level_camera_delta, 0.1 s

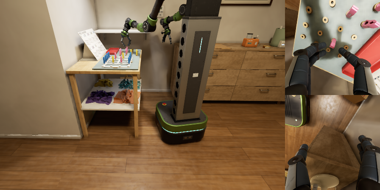R 307 322 1968, 6 100 3, -50 0 86, 126, tips 0 -75 146, 12 74 147, -12 74 147. L -183 327 1810, 11 99 3, -92 11 -37, 31, tips 0 25 145, 12 -24 146, -12 -23 147. Base. Camera 1188, 0 48 88, 100 0 0

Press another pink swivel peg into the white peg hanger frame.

R500500499 L500529504501500500501t500499500i500500500m500500499 B500500500
